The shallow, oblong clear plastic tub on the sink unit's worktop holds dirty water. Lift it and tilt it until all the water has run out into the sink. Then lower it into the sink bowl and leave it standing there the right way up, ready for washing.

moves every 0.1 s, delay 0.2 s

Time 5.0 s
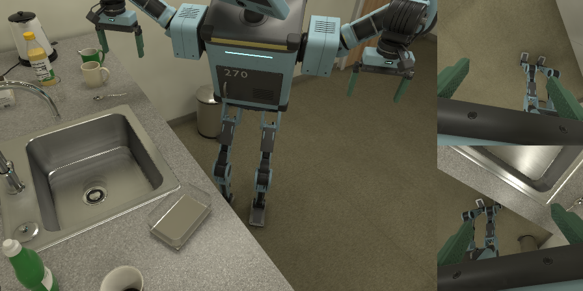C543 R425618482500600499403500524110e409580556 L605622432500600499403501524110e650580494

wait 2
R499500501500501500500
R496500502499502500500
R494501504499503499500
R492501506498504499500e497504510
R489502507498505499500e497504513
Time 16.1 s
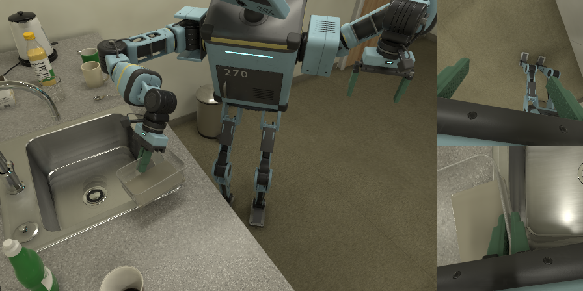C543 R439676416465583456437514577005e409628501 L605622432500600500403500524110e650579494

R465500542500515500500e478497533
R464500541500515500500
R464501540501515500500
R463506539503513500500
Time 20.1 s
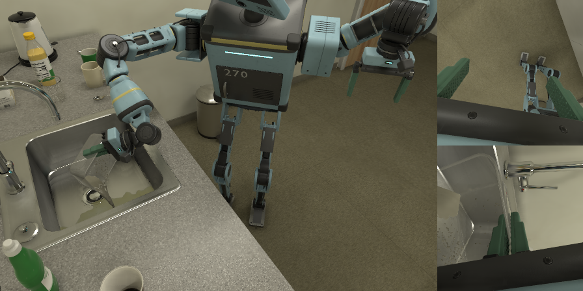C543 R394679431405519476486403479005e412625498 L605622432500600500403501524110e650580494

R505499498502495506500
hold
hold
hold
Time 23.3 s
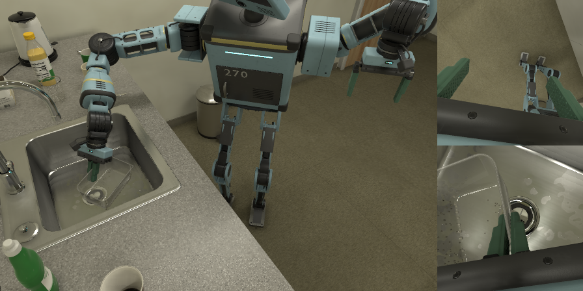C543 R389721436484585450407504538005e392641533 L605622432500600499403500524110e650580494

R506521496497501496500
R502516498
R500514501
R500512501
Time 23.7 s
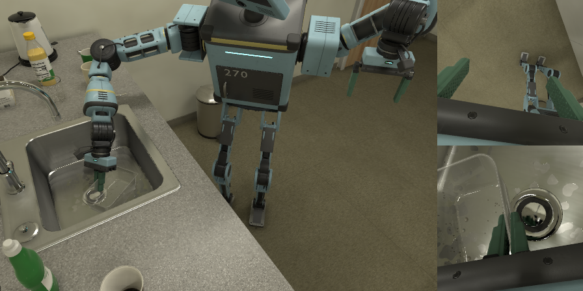C543 R391730434489583446409514539005e393645531 L605622432500600499403500524110e650580494

hold
hold
hold
hold
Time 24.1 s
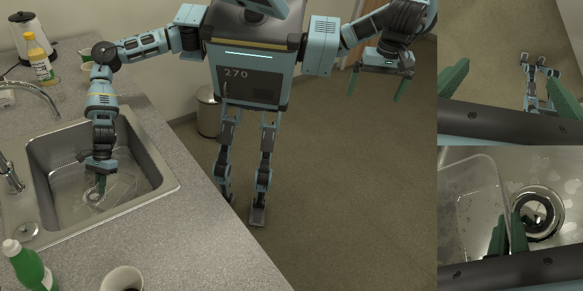C543 R391733434489583446409514539005e393646530 L605622432500600499403500524110e650580494

R500504501500500500540
hold
R499501499
hold
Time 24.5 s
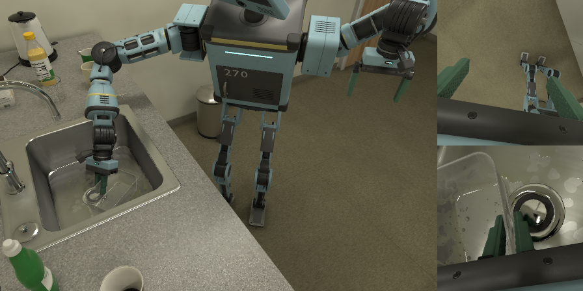C543 R392734435489583446409514539027e394646530 L605622432500600500403501524110e650580494

R500499500
hold
R500498501
R500492502
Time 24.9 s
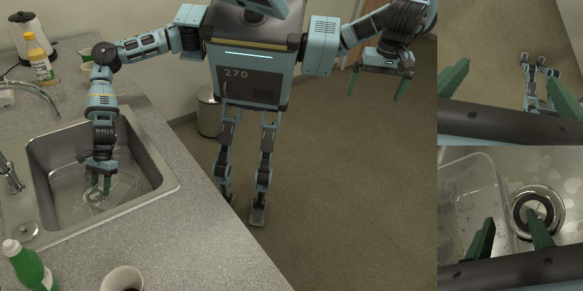C543 R391734434489583446409514539045e394646530 L605622432500600499403500524110e650580494

R501483504
R503473507
R504464509
R505457511
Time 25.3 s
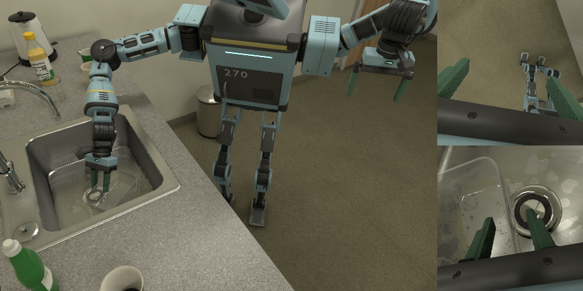C543 R392725437489583446409514539045e392643534 L605622432500600500403500524110e650580494

R506454512
R507453511499500499500
R509453511499499499522
R510454511499499499500
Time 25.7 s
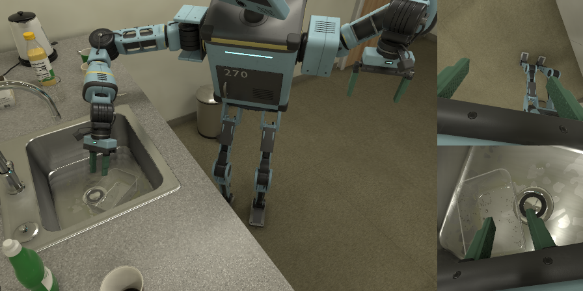C543 R394707441489583445409514539045e389637544 L605622432500600500403500524110e650580494

R511455511499499499538e498488519
R511458510
R510464508500500499531
R508474505
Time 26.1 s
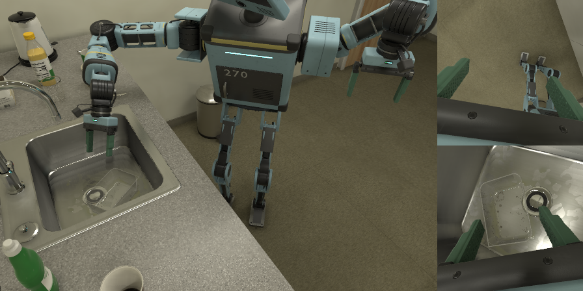C543 R399688446491582444409516538088e389633553 L605623432500600500403500524110e650580494

R505485503
R502493501500500500500
hold
R500500500
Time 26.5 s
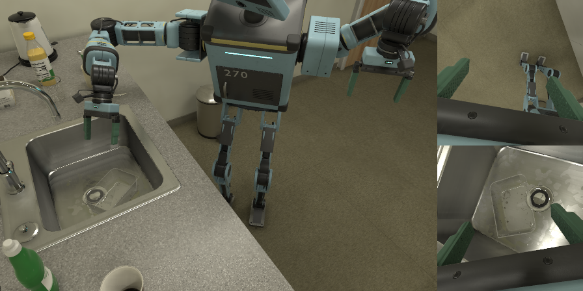C543 R401680448491582444409516538110e389632555 L605622432500600499403500524110e650580494

hold
hold
hold
hold
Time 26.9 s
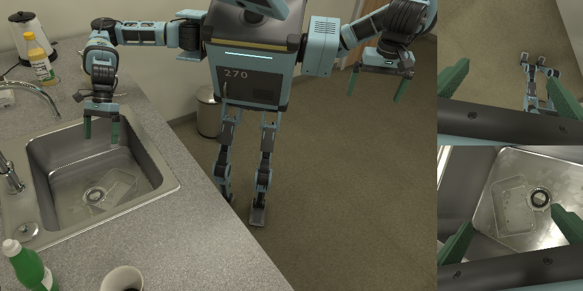C543 R401680448491582444409516538110e389632555 L605622432500600500403501524110e650580494

hold
hold
hold
hold
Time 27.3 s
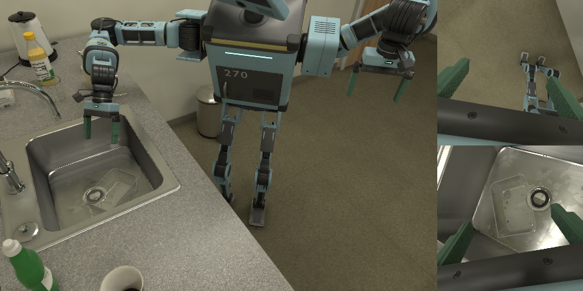C543 R401680448491582444409516538110e389632555 L605622432500600500403501524110e650580494

hold
hold
hold
hold
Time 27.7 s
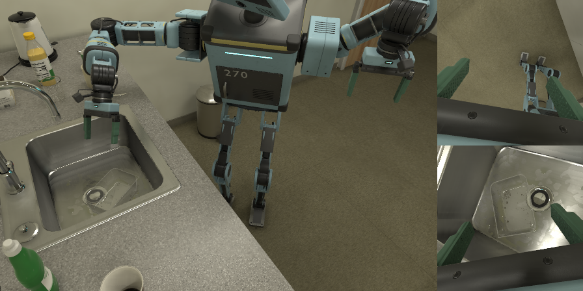C543 R401680448491582444409516538110e389632555 L605622432500600500403500524110e650580494

hold
hold
